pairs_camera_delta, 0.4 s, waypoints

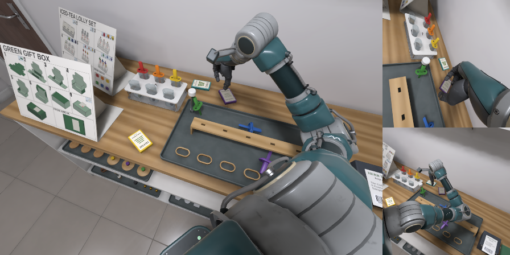R 107 -159 596, 9 60 80, -41 -71 57, 21, tips 15 22 124, 15 72 126, 7 44 74, -10 40 66, -21 39 60. Base. Head -34 54. Camera 1479, 0 -58 -82

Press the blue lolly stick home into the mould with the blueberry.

position x=+81 y=+57 z=+13 rotation rx=-2.8 ry=-5.9 rz=+24.5 grip=+1 thumb thumb_x=+0 thumb_y=+0 thumb_z=+0 index index_x=+0 index_y=+0 index_z=-1 middle middle_x=+0 middle_y=+0 middle_z=-1 ring ring_x=+0 ring_y=+0 ring_z=+0 little little_x=+0 little_y=+0 little_z=+0 | base forward=+0 left=+0 turn_left=+0.0
